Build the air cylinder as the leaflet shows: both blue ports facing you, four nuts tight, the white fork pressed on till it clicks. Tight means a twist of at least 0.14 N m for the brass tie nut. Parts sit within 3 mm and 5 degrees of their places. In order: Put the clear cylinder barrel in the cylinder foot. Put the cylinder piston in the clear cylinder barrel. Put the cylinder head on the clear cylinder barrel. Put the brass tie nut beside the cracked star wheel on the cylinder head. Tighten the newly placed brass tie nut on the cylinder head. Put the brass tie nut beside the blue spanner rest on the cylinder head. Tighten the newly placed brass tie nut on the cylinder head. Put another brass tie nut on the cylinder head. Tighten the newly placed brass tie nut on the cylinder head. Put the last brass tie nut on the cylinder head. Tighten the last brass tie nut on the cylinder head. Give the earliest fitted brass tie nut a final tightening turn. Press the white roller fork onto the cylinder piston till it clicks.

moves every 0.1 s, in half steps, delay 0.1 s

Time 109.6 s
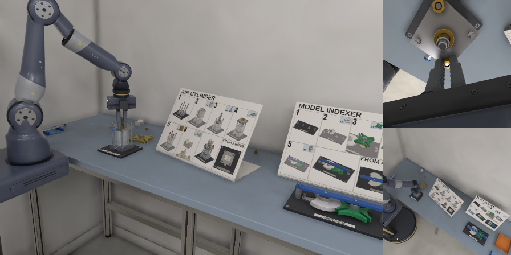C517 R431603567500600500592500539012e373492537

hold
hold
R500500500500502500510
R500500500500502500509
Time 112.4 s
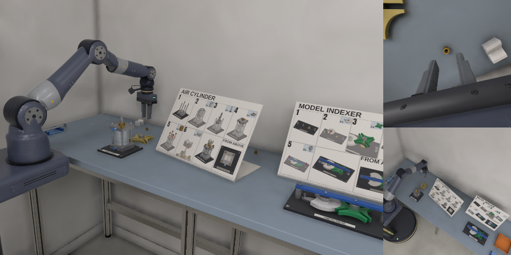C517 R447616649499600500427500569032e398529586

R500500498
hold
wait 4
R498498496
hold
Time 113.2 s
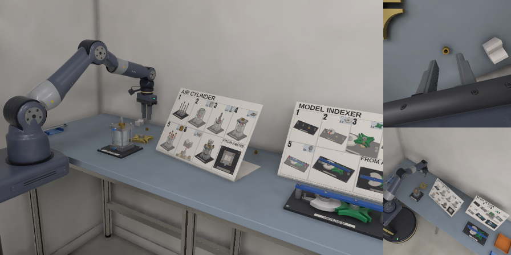C517 R447616649499600500427500569032e398529586

hold
R500498498
hold
R500510498
R502532498500498498500
R502546498
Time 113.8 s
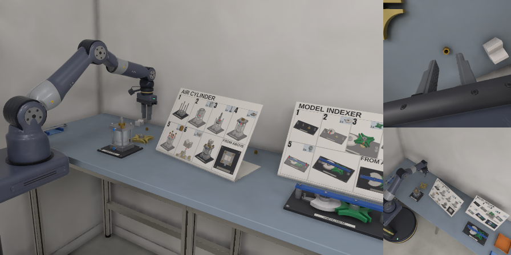C517 R447617649500600500427500569032e398529586

R502548498
R500542498
R500536498
R500522498
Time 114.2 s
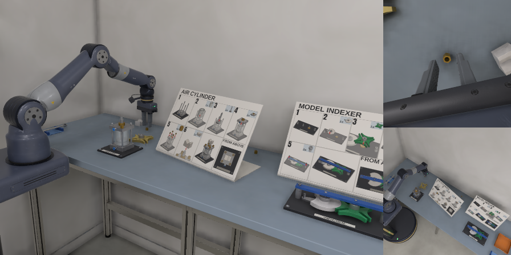C517 R447626649500600500427500568032e400533589

hold
R500500498
R500498498500500500468
R498500498
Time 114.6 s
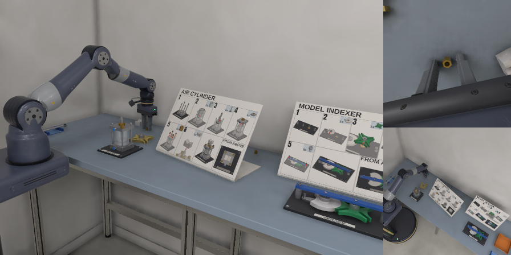C517 R447631649500600500427500568032e400534589

hold
hold
R500498500
hold
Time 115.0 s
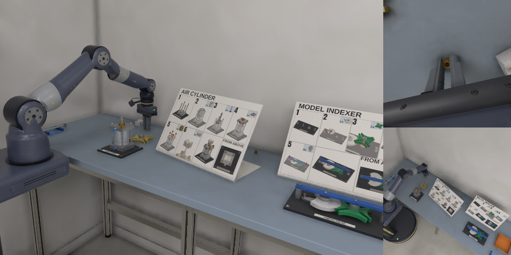C517 R447631649500600500427500568012e400534589

hold
hold
R500468498
R499434494500496500500
R496410478500478500500
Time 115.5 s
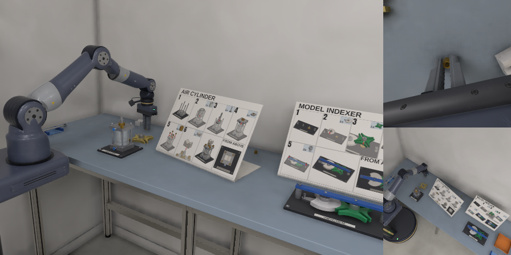C517 R447628649500600500427500568012e400534589

R496406457500458500500
R494418439500438502500
R491442425500422502500
R490464421500416500500
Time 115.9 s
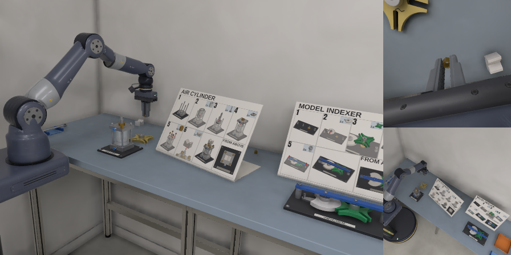C517 R446609641500600500410500543012e396520580

R490474419500416500500
R490478421500416500500
R490478421500416500500
R490476419498414500500
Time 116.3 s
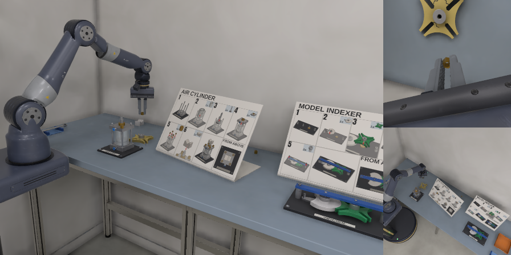C517 R444603623500600501402500481012e391509568

R492478421498416500500
R490478421500416500500
R490478421500416500500
R490478421500416500500
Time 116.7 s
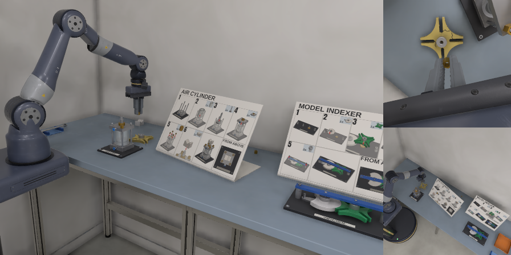C517 R442598606500600500434500425012e386501556

R492478421500414500500
R490476419500414500500
R490480423498418500500
R492494441498436500500
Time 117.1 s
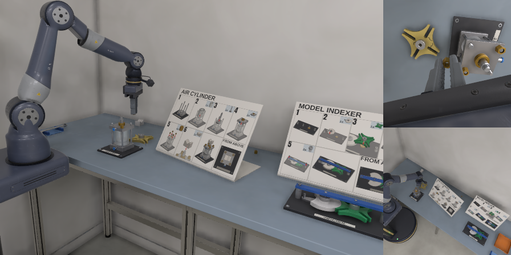C517 R440594588500600501493501400012e379495545

R496508461500456500500
R498512478500476500500
R499510492
hold
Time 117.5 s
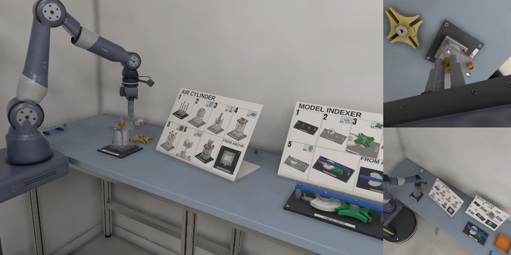C517 R439594579500600500529500404012e376493541

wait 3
R500500500
hold
R500500502
hold
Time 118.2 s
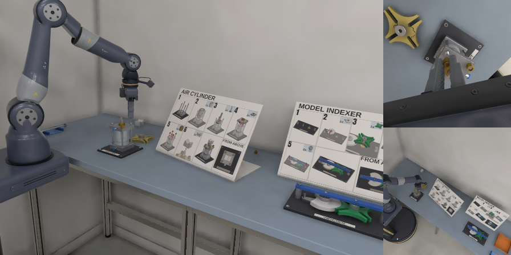C517 R439595579500600500529500404012e377494541

hold
hold
R500512498
R502524498
R502524498
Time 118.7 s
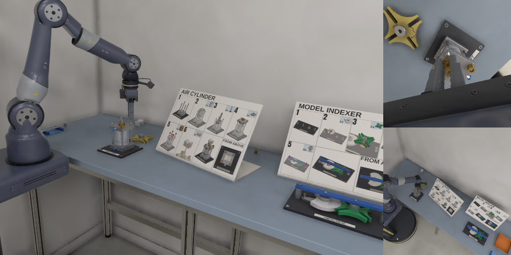C517 R439597579500600500529500404012e377494541

R500518498
R498516498
R500516500500508500500
R500510500500546500500
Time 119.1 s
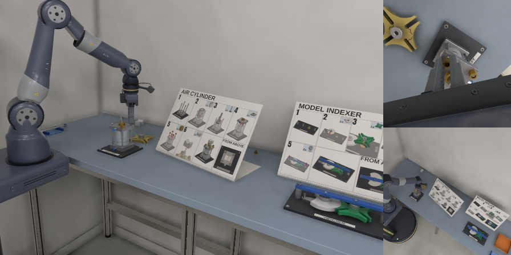C517 R439601579500600500529500404012e379495543

R502502498500586498500
R502502498500606498500
R502502498500610500500
R502502498498608500500
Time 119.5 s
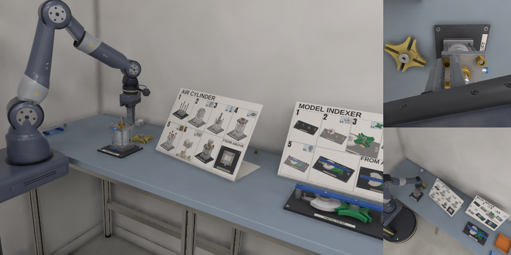C517 R439602579500600501464500407012e380495543

R502502498498608500500
R502502498498608500500
R500502496498608500500
R500502496500608500500
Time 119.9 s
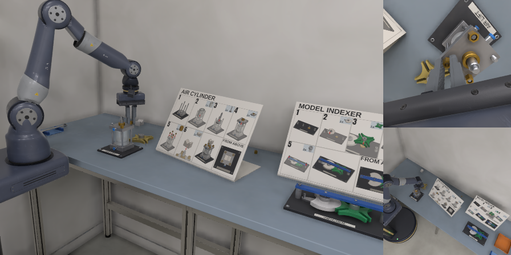C517 R439602579500600500407500463012e380495543

R500502496500608500500
R500502496498610500500
R500502496498610500500
R500502498500610500500
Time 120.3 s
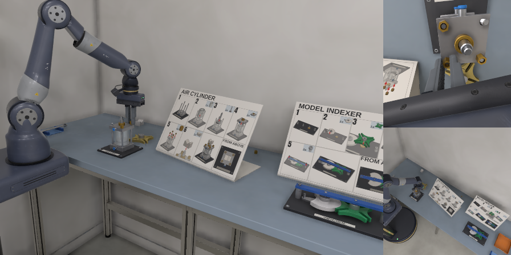C517 R439602579500600500409500542012e380495543

R500502498500610500500
R500502498500610502500
R498502498500608502500
R498502498500610500500
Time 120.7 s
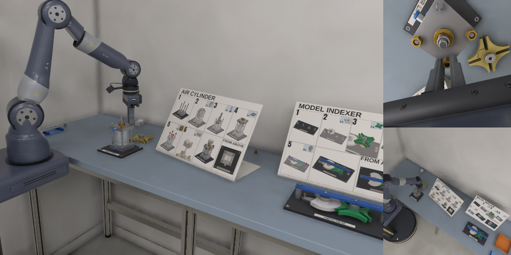C517 R439602579500600501460500592012e380495543

R498502498500608500500
R498502498500608502500
R500502498500610502500
R500502498500610502500
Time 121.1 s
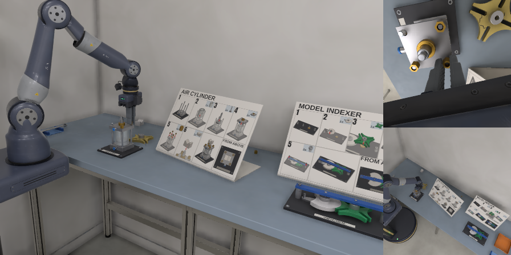C517 R439602579500600500550499587012e380495543

R500502498500610500500
R500502500498610500500
R500502500498608500500
R500502500500608500500
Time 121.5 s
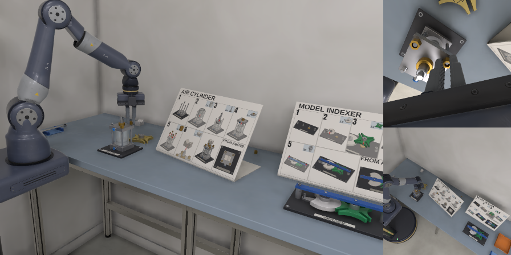C517 R439602579500600500595500531012e380495543

R500500500500610500500
R500500500500610500500
R500500500500602500510
R500500500500562500508
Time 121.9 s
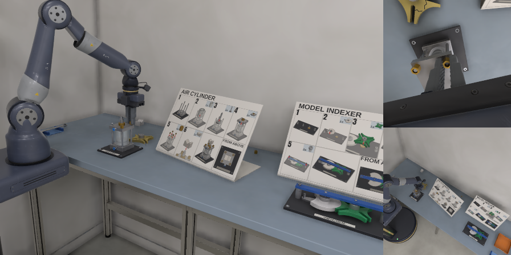C517 R439602579500600500582500442012e380495543

R500500500500520500500
hold
hold
hold
R500500498500454500500
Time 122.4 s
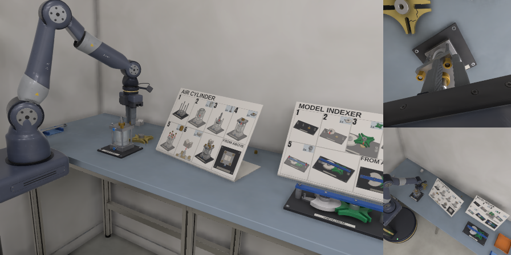C517 R439602579500600500570500429020e380495543

R500500498500408500500
R500500500500392500500
R500498500500394500500
R500498498502394500500
